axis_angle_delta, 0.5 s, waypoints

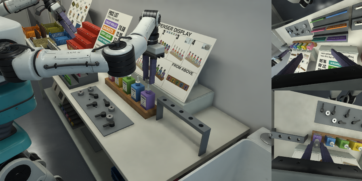R 506 -392 998, 0 0 -100, 25 97 0, 31. L 540 174 1090, 21 -60 -77, 41 77 -48, 128. Base. Camera -177 -895 1445, 66 55 -51, 64 -77 0

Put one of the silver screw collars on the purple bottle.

right position: -0.1 0.0 -0.5; rotation: -0.58 -0.78 -0.25 0.2; gripper: 2.1
left position: 0.0 0.0 0.0
base: 0.0 0.0 0.0
